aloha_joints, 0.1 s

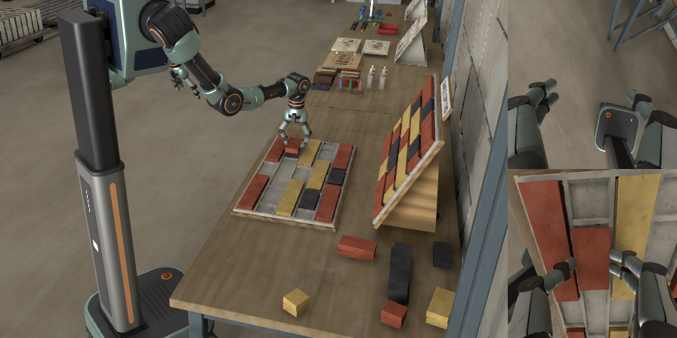R joints 30 -4 62 -3 -92 54, 574 -205 915, 0 0 -100, 62 -79 0, 44, tips 0 -30 145, 12 31 146, -12 30 146. L joints -17 9 132 -1 -92 102, 400 291 1010, 39 14 -91, 16 -98 -8, 102, tips 0 60 146, 12 -59 147, -12 -59 147. Torso joints 879. Base. Camera -615 -1589 1791, 51 71 -48, 81 -58 0
[-0.291, 0.157, 2.306, -0.018, -1.611, 1.783, 0.81, 0.000, 0.060, 0.146, 0.012, -0.059, 0.147, -0.012, -0.059, 0.147, 0.524, -0.064, 1.090, -0.053, -1.613, 0.937, 0.35, 0.000, -0.030, 0.145, 0.012, 0.031, 0.146, -0.012, 0.030, 0.146, 0.879, 0.000, 0.000, 0.000]

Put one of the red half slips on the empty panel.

[-0.292, 0.159, 2.307, -0.017, -1.610, 1.784, 0.81, 0.000, 0.059, 0.145, 0.012, -0.059, 0.147, -0.012, -0.059, 0.147, 0.521, -0.063, 1.083, -0.052, -1.601, 0.937, 0.23, 0.000, -0.002, 0.135, 0.012, 0.008, 0.140, -0.012, 0.007, 0.139, 0.879, 0.000, 0.000, 0.000]
